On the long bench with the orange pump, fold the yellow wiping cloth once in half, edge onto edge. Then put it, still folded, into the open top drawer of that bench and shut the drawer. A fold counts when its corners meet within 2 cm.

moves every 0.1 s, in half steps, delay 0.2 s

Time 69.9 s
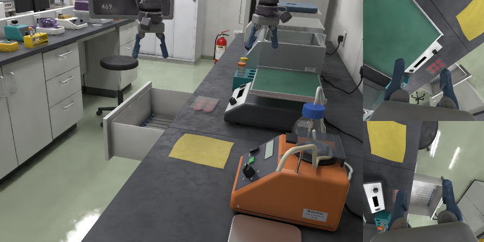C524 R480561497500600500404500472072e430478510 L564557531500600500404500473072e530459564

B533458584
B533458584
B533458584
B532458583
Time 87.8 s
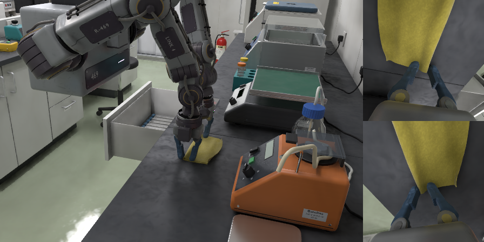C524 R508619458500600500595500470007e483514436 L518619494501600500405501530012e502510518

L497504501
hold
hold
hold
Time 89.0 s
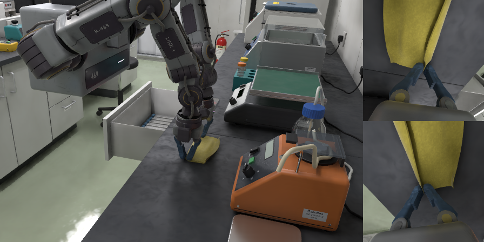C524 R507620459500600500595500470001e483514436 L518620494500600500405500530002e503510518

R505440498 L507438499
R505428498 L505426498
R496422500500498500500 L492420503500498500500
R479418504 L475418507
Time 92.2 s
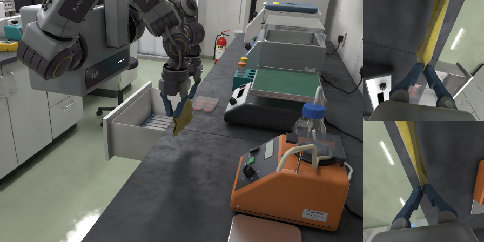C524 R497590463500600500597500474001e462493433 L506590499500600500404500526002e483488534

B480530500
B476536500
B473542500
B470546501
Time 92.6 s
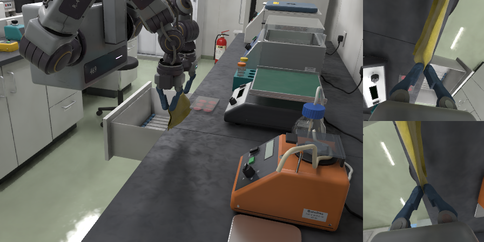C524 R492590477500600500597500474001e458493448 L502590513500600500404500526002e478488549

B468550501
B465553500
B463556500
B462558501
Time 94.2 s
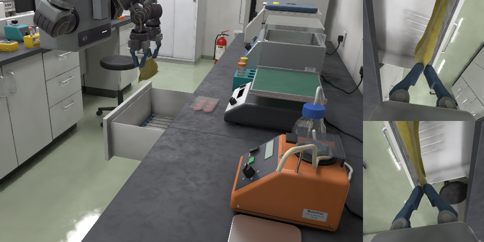C524 R460590580500600500597500474001e426493550 L470590616500600500403500526002e446488651

B490515500
B494508500
hold
hold
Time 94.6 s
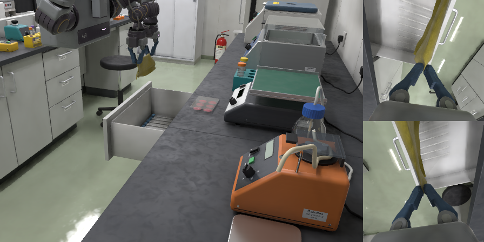C524 R458590589500600500597500474001e424493558 L467590624500600500403500526002e444488659

hold
hold
hold
hold
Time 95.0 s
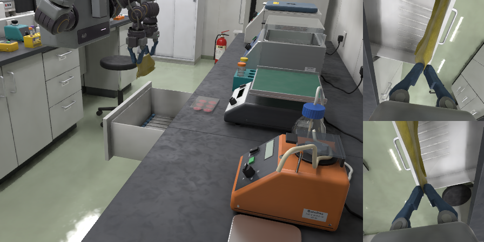C524 R458590588500600500597500474001e424493558 L467590624500600500403500526002e444488659

hold
hold
hold
hold
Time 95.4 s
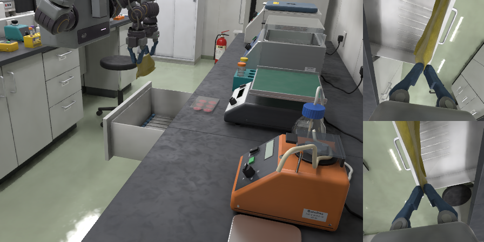C524 R458590588500600500597500474001e424493558 L467590624500600500403500526002e444488659

hold
hold
hold
hold
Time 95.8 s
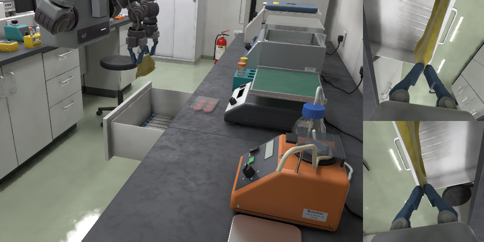C524 R458590588500600500597500474001e424493558 L467590624500600500403500526002e444488659

hold
hold
hold
hold
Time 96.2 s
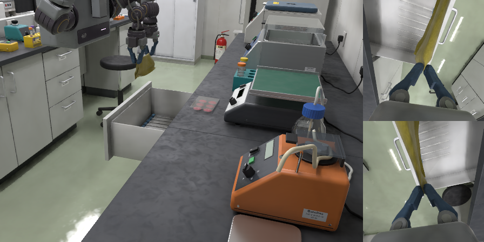C524 R458590588500600500597500474001e424493558 L467590624500600500403500526002e444488659

hold
hold
hold
R503502499 L503502499
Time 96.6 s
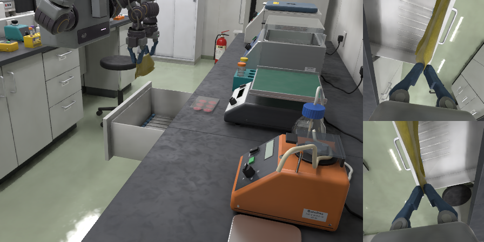C524 R458590588500600500597500474001e424493558 L467590624500600500403500526002e444488659

R516518493500500496500 L516518493500500496500
R534538485497500492500 L536538486497500492500
R558564478497500486500 L558564478495500485500
R576584470495500481500 L576582470495500481500
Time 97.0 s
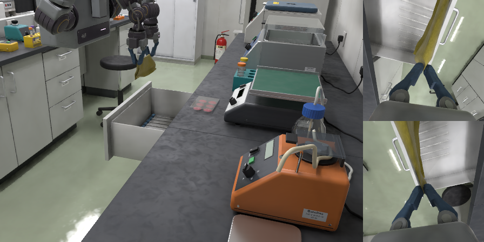C524 R460593587502600499597498474001e426494559 L470593623502600500403502526002e446490657

R587596466494500478500 L586594468494500478500
R588598462493500475500 L591598465493502475500e568584449
R589598465493500474500 L591600465491502473500e571594464
R589598467492500471500 L589598467492502471500e570602476
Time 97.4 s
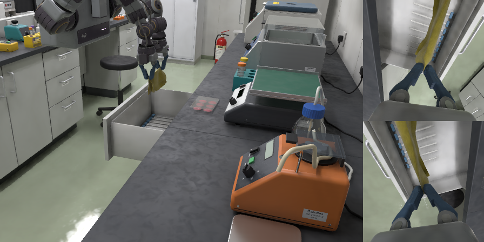C524 R474608582513599496596487474001e437505562 L484608617513599497404513526002e457502646

R585594471491500464500 L585594471490500466500e556600477
R579588474489500457500 L579588474487500458500e549600485
R574582478487500452500e536594506 L575582478487500452500e542602491
R568578480487500452500e532602502 L570578481487500452500e533606492
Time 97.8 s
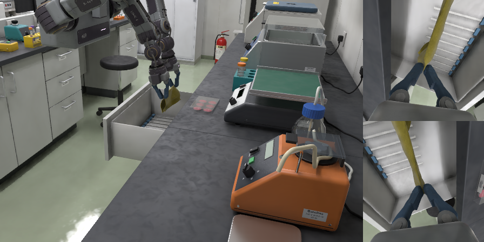C524 R490625576531595491591468475001e447521565 L499625612531595491409532525002e468520642

R566574481487500452500e524608494 L568572482487500452500e526610493
R566570481487500452500e517610500 L566570481487500452500e517614496
R568570482489500457500 L568568482487500456500
R570570481491500464500e499618497 L571570483489500463500e500616500
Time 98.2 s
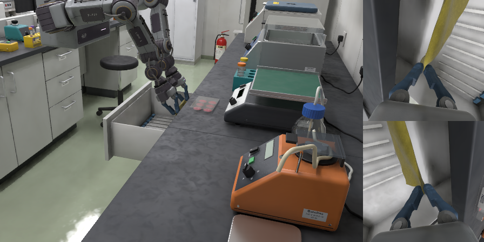C524 R502639573556581485579442479001e451539565 L512639608556582485421558522002e473539641

R573572480491500468500 L574572482491500468500e487620499
R566570479491500473500 L567570484491500473500e477620499
R530564488496500483500 L532564491496500483500e473596498
R488556502499500497500 L488556502500502496500
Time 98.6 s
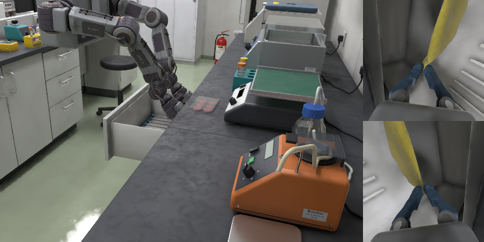C524 R515652569571568480566427482001e450561566 L524652605571568481434573518002e471560641

R459550512503500508500 L459550512503502508500
R447546515504500517500 L447546513504500517500
R447542515507500525500 L447542515506500524500
R447540513508500529500 L449540514508500529500
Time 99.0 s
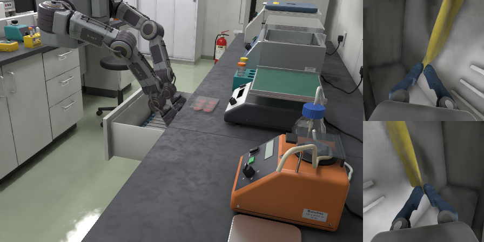C524 R510661571570569481567428482001e448568567 L520661606569569481433572519002e469568641

R459536512508500529500 L459536512508500529500
R471532508507500526500 L471532508507500526500
R483522504505500519500 L485522505504500517500
hold
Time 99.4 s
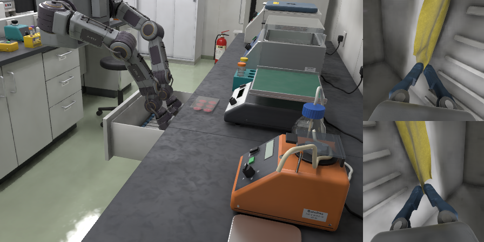C524 R503667573557581484578441479001e448569567 L512668608557581484422559521002e468569641

L497502501501500503500
hold
hold
hold
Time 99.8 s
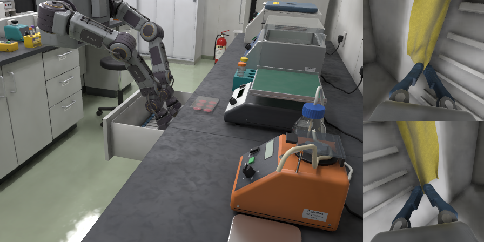C524 R502669573554583485580444478002e448569567 L511669609554583485420556522002e468569641

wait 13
R500500500500500500514 L500500500500500500514
hold
hold
hold
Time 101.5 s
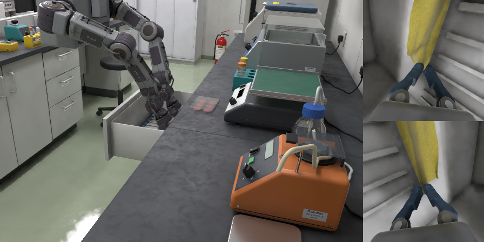C524 R502669573554583485580444478002e448569567 L511669609554583485420556522002e468569641

hold
hold
hold
hold
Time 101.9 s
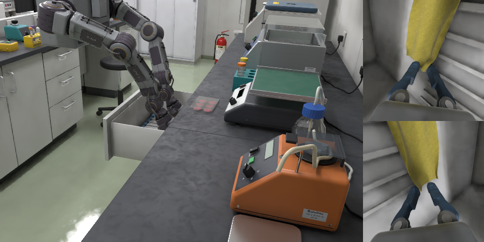C524 R502669573554583485580444478016e448569567 L511669609554583485420556522016e468569641

R497498501 L499496502
R490478503501500503500 L492478503501500503500
R481456505500500504500 L483458506502500505500
R475438507501500507500 L474440505501500507500
R473436509503500508500e516426481 L472436506501500509500
R481454505e509448482 L479454504501500507500
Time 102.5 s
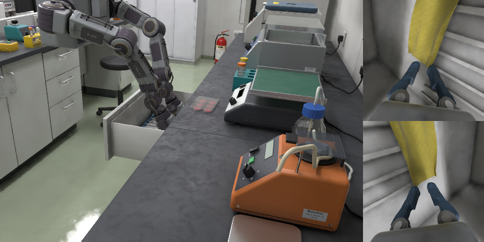C524 R499662574552584486581446478016e450561565 L509663609552584485419554522016e471561641

Re504476491
R497494501 L497494501
hold
hold
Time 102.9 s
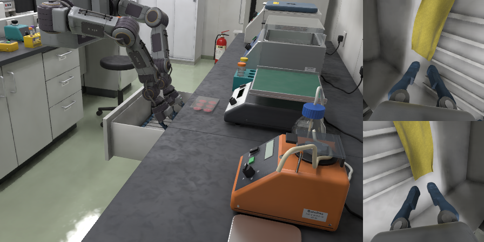C524 R496657574550586487583448477016e451555563 L506657610550586486417552523016e473555642

R483472504501500509484 L485470505503500508500e509464510
R467442508504500517500 L470438512506500517500e516432519
R451412515507500526500 L454406518509500527500
R441398517509500532500 L448390522508500533500
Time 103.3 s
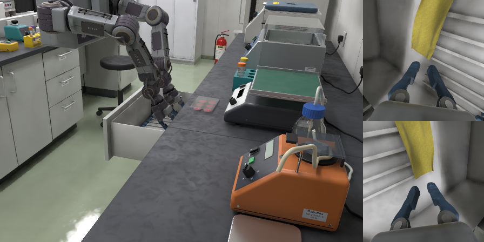C524 R494652575546588487585452477015e452550562 L504652611546588487415548523016e474549643

R434392519510500534500e483390472 L443382525509500536500
R428392523509500536500e475396471 L441380528510500539500
R417402529508500533500e471410476 L447380541511500537500
R405418538507500531500 L458384556511500537500
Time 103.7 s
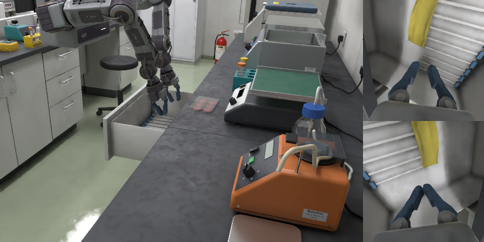C524 R483634578529595492592470475000e449530557 L494632615528596492408529525016e475529651

R393444548507500526500 L470392576511500532500
R384466553504500521500 L479400584510500530500
R380484558503500519500 L487420577507500525500
R377494559504500517500 L493440562505500519500
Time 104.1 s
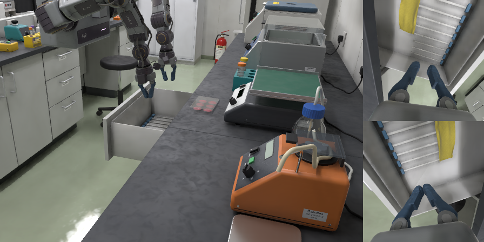C524 R465622586515599497595485474000e445519556 L488613627509600498404509526016e471512665

R377500561505500515500 L496466537504500512500
R377504561503500514500e510512551
R385516557503500514500
R395534553502500512500e522556558
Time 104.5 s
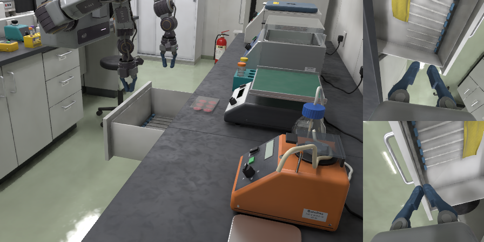C524 R444622596506600499596494473000e446518564 L487605635501600500404501527016e468506673

R427566538e530598542
R456592523500498500500e532634522
R481604510500500496500e523642501
R495600502499500493500e512632492
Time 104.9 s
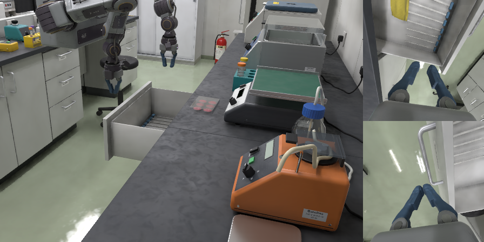C524 R430632604502600499596498473000e450533572 L487605635500600500404500527016e468506672

R510574496497500490500e504600478
R528544490497500490500e497562475
R552520482495500485500e500526474
R576508477495500481500
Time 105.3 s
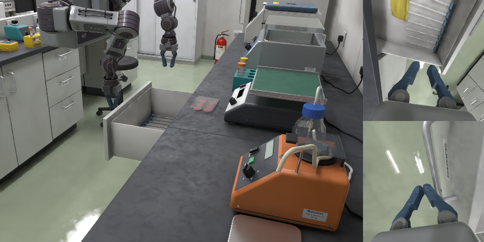C524 R431646604506600498596494473000e451552569 L487605635500600500404500527016e468506672

R601504469493500474500
R617502465492500471500
R622500465490500470500
R624498464490500470500e503484486
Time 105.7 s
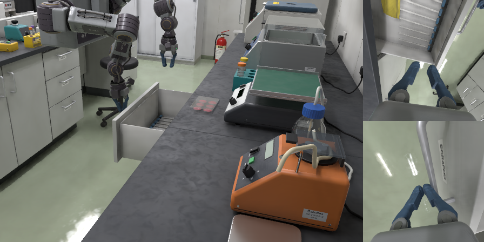C524 R446647599519598495594480474000e452551566 L487605635500600500404500527016e468506672

R624496465493500474500e500488483
R624496465495500474500e499494480
R621496467496500479500
R618498468495500481500
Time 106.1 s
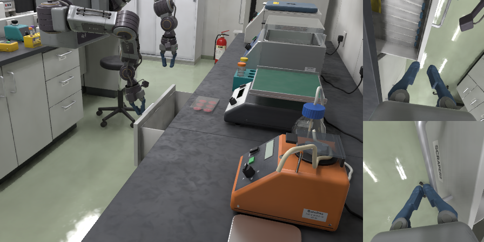C524 R467647593535593490590464476000e452549564 L487605635500600500404500527016e468506672

R618498468495500485500
R618496468497500486500
R607496469497500486500
R593496472498500488500
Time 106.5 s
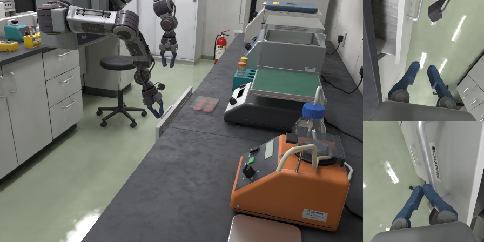C524 R488648588543589488586455477000e452550563 L487605635500600500404500527016e468507673

R568498482499500491500
R548498487
R536498491
R532498491
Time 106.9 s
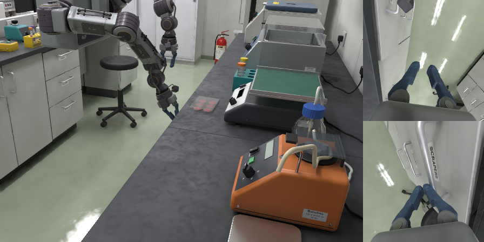C524 R501647584548587487584450477000e452552564 L487605635500600500404500527016e468507673

R522498494
hold
hold
hold
